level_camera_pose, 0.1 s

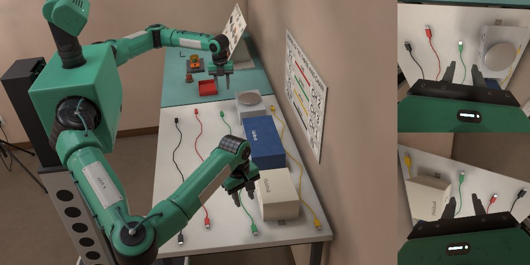R 44 847 798, 9 100 3, -89 9 -46, 40. L 15 820 1481, 0 100 0, 99 0 -10, 40. Base. Camera 983, -7 58 81, 99 12 0
R511712450509600503411509454040 L504705620500600500599500490040 B500500500

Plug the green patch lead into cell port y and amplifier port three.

R513717447511599502406511467040 L502711621500600500600500504040
